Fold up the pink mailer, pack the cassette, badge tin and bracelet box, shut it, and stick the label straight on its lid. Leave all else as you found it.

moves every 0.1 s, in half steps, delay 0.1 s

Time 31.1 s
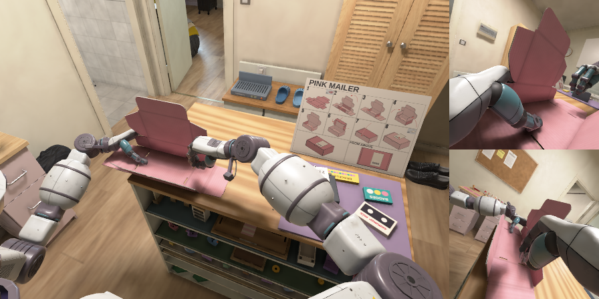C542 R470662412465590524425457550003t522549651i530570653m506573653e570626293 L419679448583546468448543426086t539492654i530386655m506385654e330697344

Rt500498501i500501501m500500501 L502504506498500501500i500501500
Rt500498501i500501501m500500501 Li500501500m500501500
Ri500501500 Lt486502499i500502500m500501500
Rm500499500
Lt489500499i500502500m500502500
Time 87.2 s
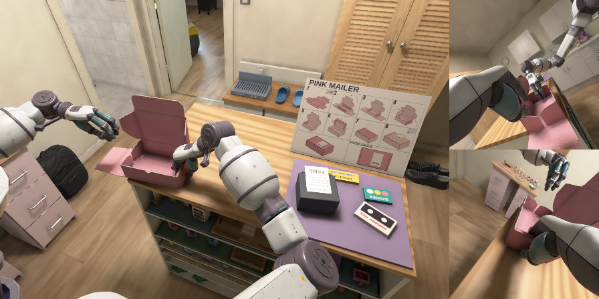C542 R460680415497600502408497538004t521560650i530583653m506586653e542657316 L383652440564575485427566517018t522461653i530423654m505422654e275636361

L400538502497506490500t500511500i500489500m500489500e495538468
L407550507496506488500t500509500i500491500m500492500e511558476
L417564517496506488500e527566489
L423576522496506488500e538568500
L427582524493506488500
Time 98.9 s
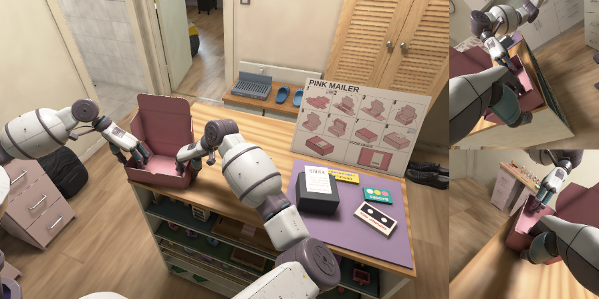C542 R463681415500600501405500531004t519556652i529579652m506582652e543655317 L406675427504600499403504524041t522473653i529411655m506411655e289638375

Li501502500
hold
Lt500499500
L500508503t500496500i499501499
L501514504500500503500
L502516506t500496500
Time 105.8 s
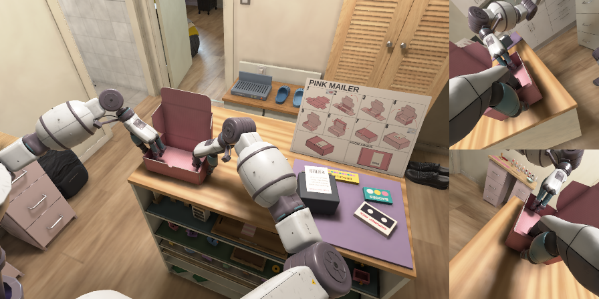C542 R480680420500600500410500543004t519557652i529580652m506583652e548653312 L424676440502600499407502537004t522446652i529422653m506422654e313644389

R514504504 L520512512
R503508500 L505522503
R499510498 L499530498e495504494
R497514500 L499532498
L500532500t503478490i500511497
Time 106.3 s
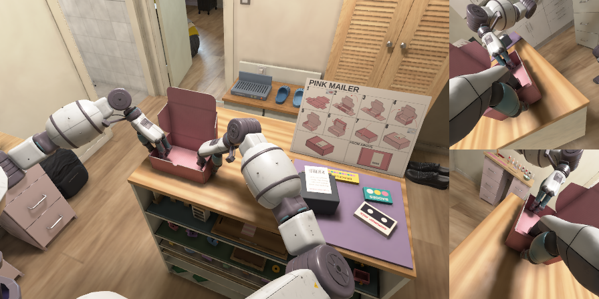C542 R482681420500600501411500545004t519557652i529579652m506583652e548653311 L426678442502600500408502538003t522446651i529422653m506422654e316644390

R498514501
hold
hold
hold
Rt505523490 Lt503479491
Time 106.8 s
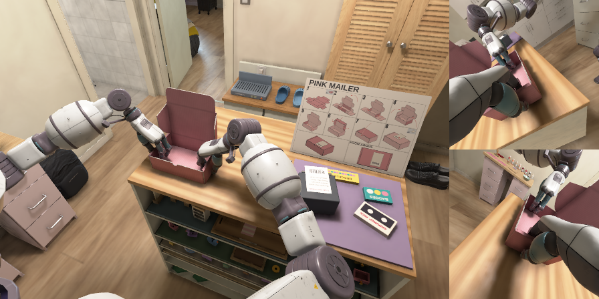C542 R482681420500600501411499545004t519557652i529579652m506583652e548653311 L426678442503600500408503538003t521445651i529422653m506422654e316645390

R497512502t502511496i500494499m500498500 L502526499t501490497i500505499m500504499
R495510504t500499500i500500501m500501500 L503520500t500501500i500500501m500501500
R492508503i500501500 L504516499i500499500m500499500
R492506503i500502500 L504504499
R494504502t500502499i500503500m500502500 L504492499t500499499i500498499m500498500
R494496502t500501499i500504501m500502500 L504484499t500499499i500498500m500498500
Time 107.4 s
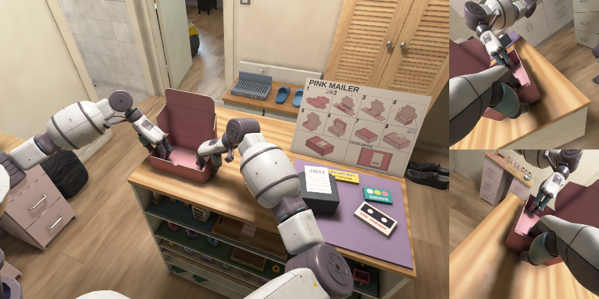C542 R481681421500600501411500545009t518552653i529579652m506584652e548653312 L427679441501600499408502538009t521450652i529421653m506421654e316645390

R493474501500498500500t500501499i500506501m500502500 L504456499t501500499i500497500m500497500
R493448501498494501500 L506428498i500499500m500499500
R494434499500494503500t501503498i500505500m500499500 L506412498t501497498i500501500m500501500
R493434498501494502500i500503500m500498500 L504418499i500502500m500502500
R494434499501494502500t502505498m500497500 L504450499t500495498i500503500m500503500
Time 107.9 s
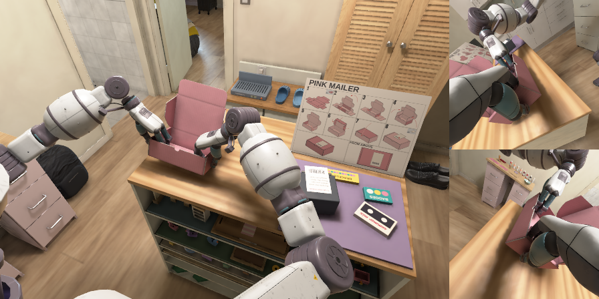C542 R480668421499600501409499541016t519549653i529585652m506585652e548648315 L428662442501600500408502538013t522454652i529420653m506420654e318639394

R493438501500494503500t501506498i500501501e505468522 L503484500t500494498
R494462502t501508498i500500501m500497500e502478516 Lt500493498e497494502
Ri500497500 L502500499t500492498i500501500
R496498501500498500500t501510497i500496499m500497500 Lt500491498
Rt501511497i500496499m500497500 Lt500490498
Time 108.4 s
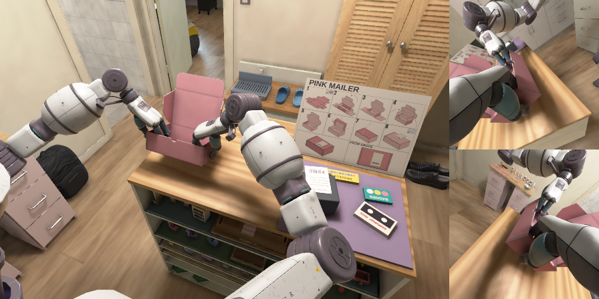C542 R480660421499600501408499539014t519548653i529584653m506581652e549644318 L428659442501600499408501538012t522454652i529422653m506422654e318637394

Ri500496500m500497500 Lt500490497
Rt501512497i500497500m500497500 Lt500489497
Rt503503499i501506502m500503502 L503502500t500498500i501496502
R497500505t503500500i501503502m500500502 L503502508500502500500t500502501i501500502m500504501
R499502511500502500500t502499500i500500502m500498502 L503504513t500502500
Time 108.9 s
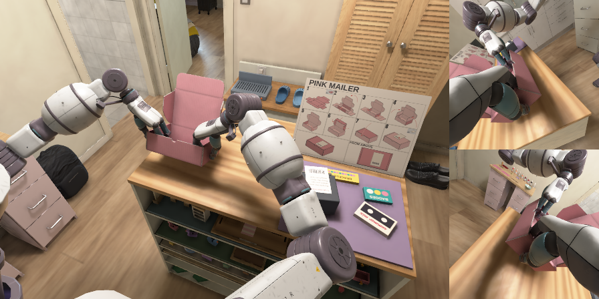C542 R480660421499600501408499539014t521547654i530585654m506580654e549644318 L428660442501600499408501539014t522455654i530420655m506422654e319637395

R500502510 L501504512502502499500i500505500m500505500
Ri500495500m500495500 Li500506500m500506500
Ri500494500m500494500 Li500506500m500506500
Ri500494500m500498500 Lt499500500i500506500m500505500
Ri500494500m500500499 Li500506499m500501499
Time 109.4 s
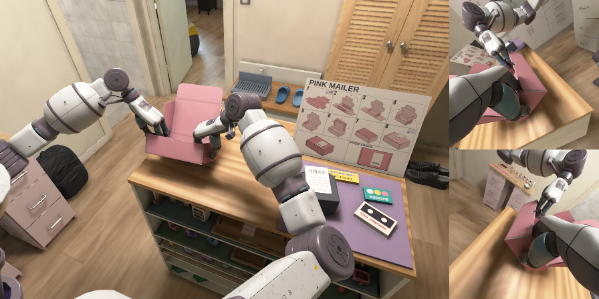C542 R480660422499600500408499539009t521546654i530577655m506575656e548644319 L428660444502600500408502539008t522457653i530428655m506429656e320637395

Ri500494500 Lt500496499i500504499m500503499
Ri500494499 Lt502485495i500509496m501506497
R502502499t501510496i500493497m500495498 Lt503475491i499515494m501510496
R502512499t502521492i500488495m500492497 L500512500t503473489i499517493m501510495
R500524500t503528488i500483493m500490496 L500524500m500510495
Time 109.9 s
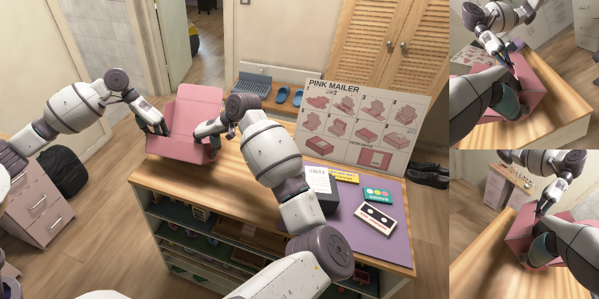C542 R480661422499600501408499540005t522548653i530573654m506574654e548644319 L428661444502600500408502539004t522455653i530430654m506431655e319638395

R500528500 L500528500t503474490
R500524500t503524491i499485494 L500524500
R498522501t502518493i499489496m501494498 L500526500498500501500
R500522503t502521492i499487495m501493498 L500530503
Rt503524490i499485494 L499528506
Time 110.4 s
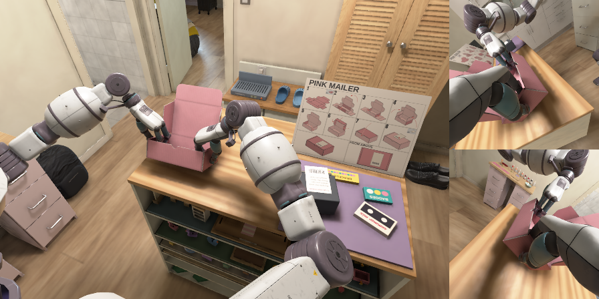C542 R480667422499600501408498539004t521549653i530572654m506573654e548647317 L428665443502600500408502540003t522455653i530430654m505431654e319640394

Rt503527489i499483493m500491497
R500500503t503520492i500487495m500493497
Ri500488496m500494498
Rt503522491i500486494m501493497
Rt504525490i500484494m501492497 L501510502
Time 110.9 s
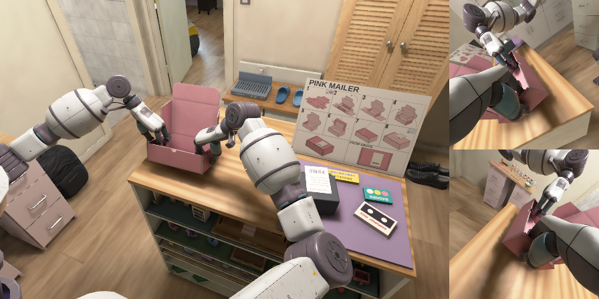C542 R480668422499600501408499539004t521549653i530572654m506574654e548648317 L428667444502600500408502540003t522455653i530431654m505431653e319640393

Rt504526489i500483493m501491497
Rt503520492i500487495m500493498
R500500500t502518494i499489496m500494498
R502498499
hold
Rt503519492i500487495
Rt503522491i500485494m500492497 Lt502474490m501509498
Rt504524490i500483494m500491497
R500504500t504525489i499482493m501490496 L501514502
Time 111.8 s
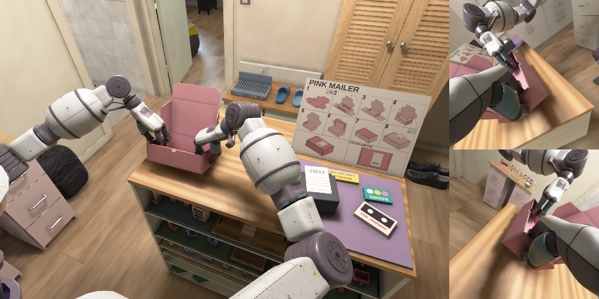C542 R480668422499600501408499539004t521549653i530573654m505574654e548648317 L428667444502600500408502540003t522455653i530431654m505431654e319640393

R500512500 L501522502
R501514502t503523491i499484494m501492497 L501524502
Rt503519493i500487495m500493498
R500504503t503522491i500485494 L501514504
Rt503525490i499484493m500492497
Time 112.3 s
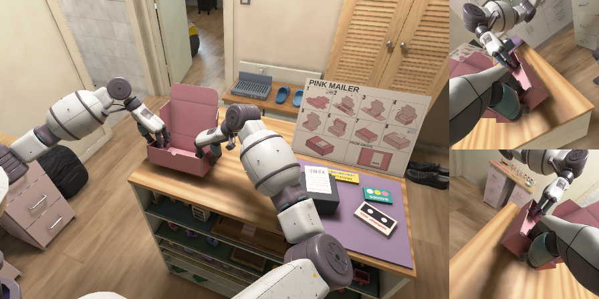C542 R480669422499600501408499539004t521549653i530573654m506573654e548648316 L428668443502600500408502540003t522455653i530431654m505431655e319641393

Rt503523491i499485494
Rt503518493i499488495m500494498
Rt503519493
R499508498504500499500t504523490i500485494m500492497 L499512498504500499500
R498518491515502496500t504526489i500483493 L497516490515500496500
R496528485523502494500 L495522484523500494500
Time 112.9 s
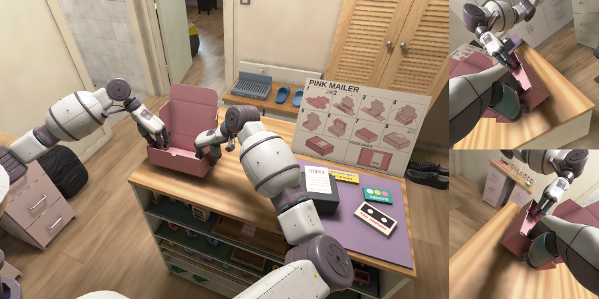C542 R480671421501600507408498540004t521549653i529572654m505573653e549650313 L428669443504600506408501540003t522455653i530431654m505431655e316642391

R494530482528500493500 L494528479528500493500
R495530484526500495500t504523491i500485494 L494528482525500493500
R496526488522500495500t504522492i500486495m501493498 L496526485521500494500
R498520494515500496500t503518494i500488496m501494498 L498522491515500496500
R500516497t503521492i500487495m501493498 L499518496
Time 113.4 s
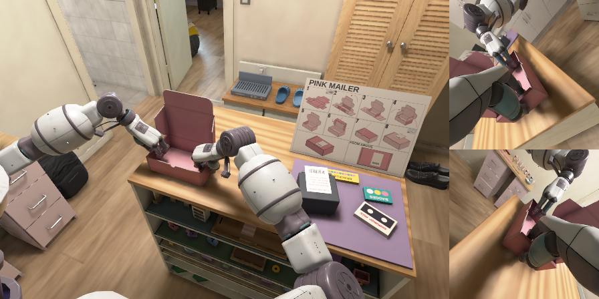C542 R479677418506596529408494539004t521549653i530573654m506573654e552657301 L427674440510596528408498540003t521455653i529431654m505431655e306644384

R500514500t503520493m500494498 L500516500
R501514502t504522491i499485494m500492497
Rt504525490i499484494
Rt504526489i499483493m501491496
hold
Rt502513495i500491497m500495498 Lt501487496i500508497m501505498
Rt500499500i501500500m499500500 Lt499500500i500501500m500501500
Lt500501500i500499500m500499500
Ri500501500m500501500
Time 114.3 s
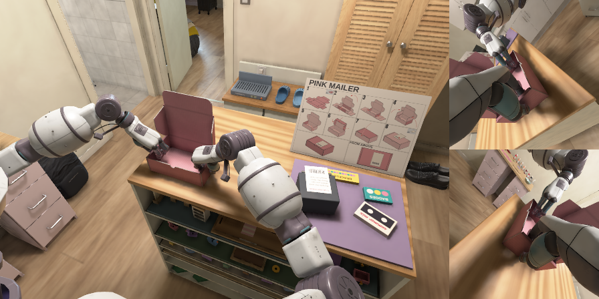C542 R479678418506595529408494539006t520548653i530574654m505574654e552657301 L427675439510595528408498540006t520457653i529430655m506430655e305645384

Rt501500500 Lt501500500i500499500m500499500
R501502502t501499500i499501500m500501500 Li500499500m500499500
Rt500495500i500505500m500505500 Lt501504500i500495500m500494500
Rt501487500i500509500m501509500 Lt501509500i500490500m500489499
Rt501489500 Lt501509500m500491499
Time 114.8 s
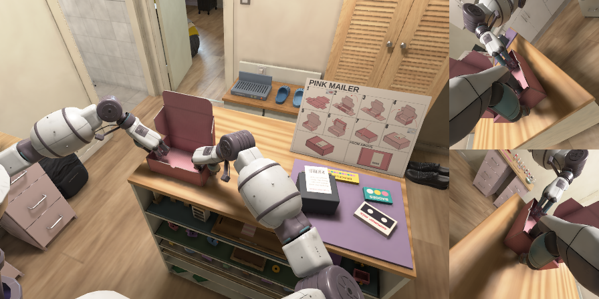C542 R479679418506596528408494539013t521544653i529577654m505578654e552657301 L427676439509596527408498540013t521459653i529426654m505426655e306645384

Rt501494500i500503500m500503500 Lt500504500i500495500
Ri500499500m500499500 Lm500499500
Ri500497500m500497500 Lt500499500
hold
hold
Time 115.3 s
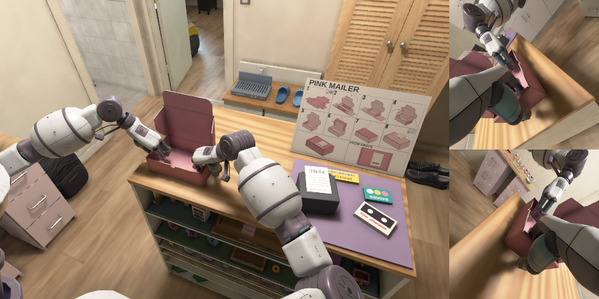C542 R479679418506596528408494539025t522536653i529580655m506581654e552657301 L427676439509596527408498540026t521465653i529419654m505419654e306645384

hold
R498474501490500503500 L498480501490500503500
R497448500479500506500 L498456501479500506500
R498436501475498507500 L500444503475498507500e529472531
R498440501475498507500 L500450500473498508500e532474531
R497438502475498507500 L500450503473500508500e534476530
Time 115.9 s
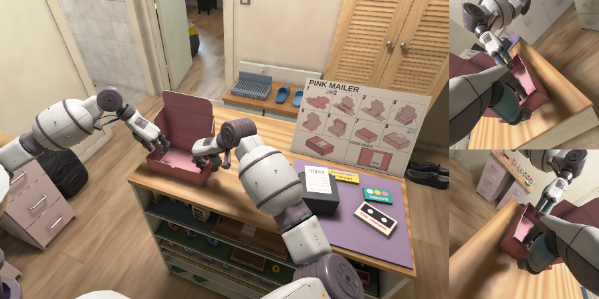C542 R478669418502599515408496539024t522536653i529580655m506581654e551650310 L427667439505599513408500539026t522465653i529419654m505419654e311640390

R497442500475500507500 L498454501475500507500
R498464501482500504500 L500470500
hold
R499500498 L500500500498500501500
hold
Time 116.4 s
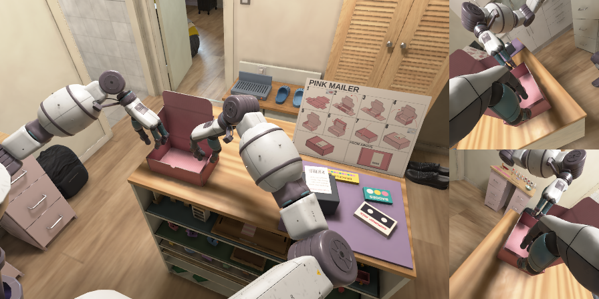C542 R478659417498600500408498539024t522536653i529580655m506581654e549645317 L426660439502600500408502539026t522465653i529419654m505419654e316638393

hold
R503504500i501499500 L500504500t500499500i500501500m500502500
R502506499t500503500i501495500m500496500 L498506501t500496500i500505500m500505500
R502504499i500495500 Lt500496500
Rt500503500i500495500 Lt500496500i500505500m500505500
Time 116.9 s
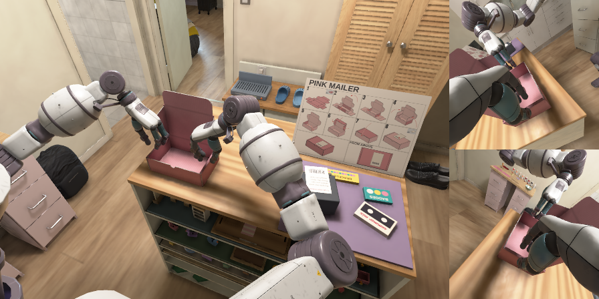C542 R478660417498600500408498539021t522537653i530577655m506579654e549646316 L426660439501600499408502539020t522463653i529422655m505422655e316638393

Rt500503500i500495500m500496500 Lt500496500i500505500m500505500
Rt500503501i500495500m500496501 Lt500496500i500505500m500505500
Rt499503501i500495500 Lt500496500i500505500m500505500
Rt499504500i500495500m500496500 Lt500496500i500505500m500505500
Rt500506500i500495500m500495500 Lt499496500i500505500m500505500
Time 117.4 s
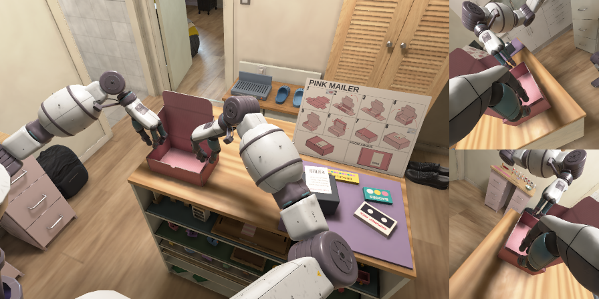C542 R478660417498600500408498539010t521541654i530570655m506573655e550646316 L426660439501600499408502539007t522457653i529430655m505430655e316638393

R500502500t500506500i500495500m500495500 L498502501t499496500i500506500m500505500
R500514500t500505500m500495500e503500495 L498512501t500496500
R500524500t500506500m500495500 L500524500t500496500
R500526500t501508498i500495498m500497499 L502528499t500496500
R500524500t502517494i499489496m500495498 L500524500t501494498i500505498m501503499
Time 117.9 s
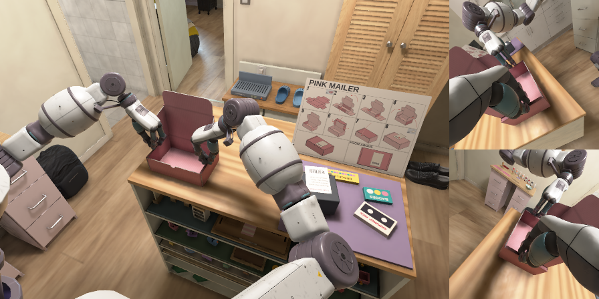C542 R478663417498600501408498539000t521549654i530565655m506565654e550646315 L426663439502600499408502539000t521452653i529435655m506437654e315639392

R503530500t501515495i499490496 L498530501t502485494i500511495m501504498
R503532500t501511496i499492497m500500501 L498534501t501491496i500507497m500500501
R504534502t503519492i499487494m500498500 L500532503t500498499i500502499m500496502
Rt504527488i499482492m500496499 Lt501489496i499508497m500499502
Lt503478492i499514494m500501500
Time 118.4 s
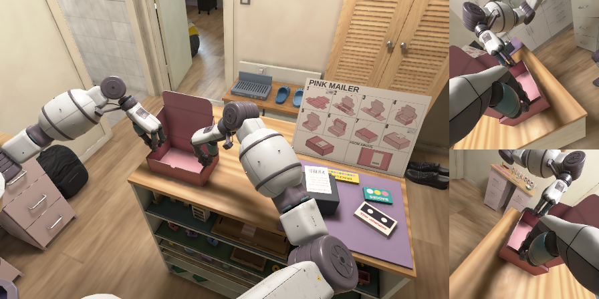C542 R478664417498600502408497539000t521552653i529564654m506560650e549647315 L427664438502600500408502539000t521451653i530437654m506441650e315640392

Lt502483494i499513495m500501501
L497530505t502483494i500511495m500500501
Lt503482493i500512495
R505528503t504525489i500483492m501498500 L497524505
R505508503t503508496i501498498m500511504 L497498505t502491497i499504498m500494503
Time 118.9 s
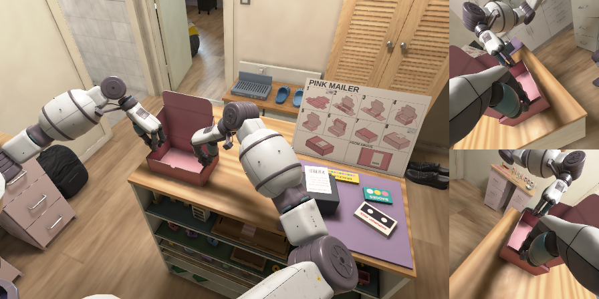C542 R478664417498600502408497539000t520552652i528564654m506560650e549647315 L427664438502600500408502539000t521449652i530437654m506442651e315640392

R507484502t501478503i502527503m499529506 L492468506t501507500i500488501m500488502
R513462497t501458503i501543502m499551504 L470448514t500518501i500484501m499476503
R520448487t500454502i500544500m500543501 L442442520t500520502i500481501
R535452473t500467498m501523498 L419452523t500514501i500488500m500486501
R548464464t500484498m500509499 L409462531t500506500m500495500e453466486
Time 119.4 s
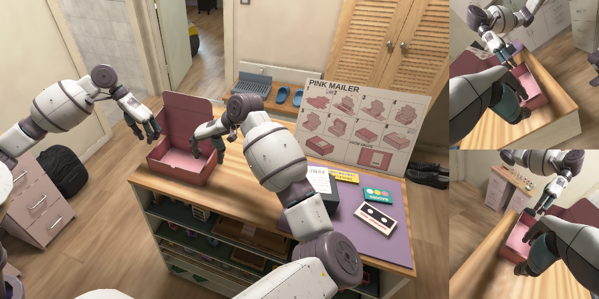C542 R483655414498600501408498539082t521508654i529611655m506611655e553643314 L415653443502600500408502539030t521467653i530417655m506416654e310634392

R559472461t500494499m500503500 L412464544
R563476460500504500500 L424462549498498501500i500499500
R575484459500518500500 L445472543493490501500
R585490456498534501500e550486415 L464480531486482498500
R592496453498546501500e552484398 L475490520478470497500
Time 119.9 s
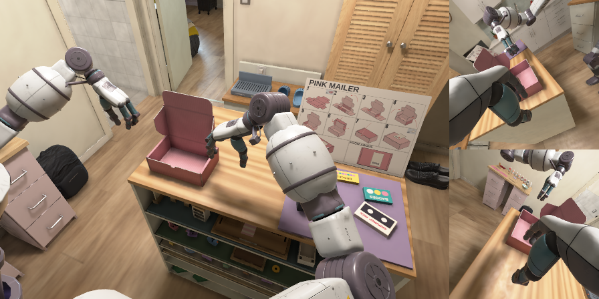C542 R501649403498600501414498551091t521502653i529614655m506613655e564639297 L397644453503600494406505533034t521469653i530415655m506415654e304628390

R598498453500554500500e549482390 L480494516471460495500
R597500454500558500500 L480496516467454493500
R597502454500560500500 L479498519467452493500
R598502456500558500500 L479498519467452493500e470500478
R597502454500558500500 L482500516465452492500e466496476
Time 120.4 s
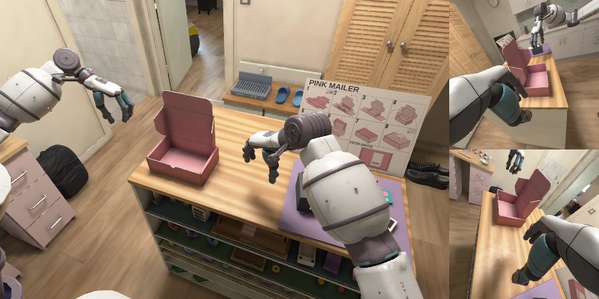C542 R528649391499600502452498588091t521502653i529614655m506613655e575634267 L392642457517593469402514488034t521469653i530415655m506415654e298629386

R597500454500558500500 L482496516465450492500
R598502453500558500500 L484498515464450493500
R598500456499558498500 L484496515465450492500
R598502456499558498500 L485496517465452492500
R598500456500558497500 L485494517467452493500
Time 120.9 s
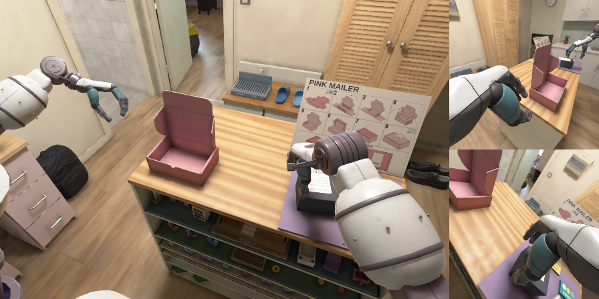C542 R555648379499600502506498600091t521502653i529614655m506613655e578623244 L389640461541578453419508442034t521469653i530415655m506415654e289628379

R597502455500560497500 L487494516467450493500
R597500454499560498500 L487492516465450492500
R597502454500558500500 L487494516468454492500e461478470
R598504456499556498500 L493498511481472495500
R591506461499554498500e500474477 L498498504493490498500
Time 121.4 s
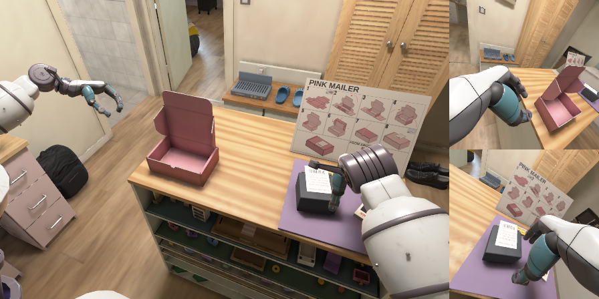C542 R581649366500600502557498582091t521502653i529614655m506613655e579614230 L387637465564561454448491415034t521469653i530415655m506415654e280624372

R571516470499542498500
R545526480499528498500 L500502500
R521522491
R506508498499504498500
hold
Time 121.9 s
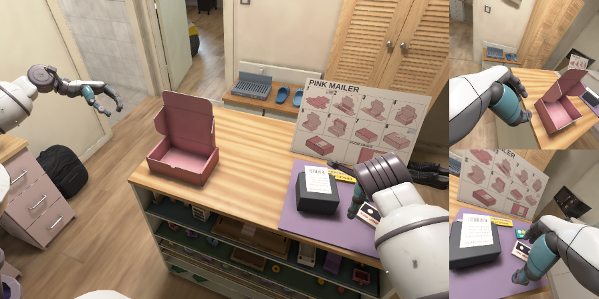C542 R592652362501600502575498567091t521502653i529614655m506613655e578612228 L387638465565561454449490415034t521469653i530415655m506415654e279624372

hold
hold
B503495500
B508488500
B513479500
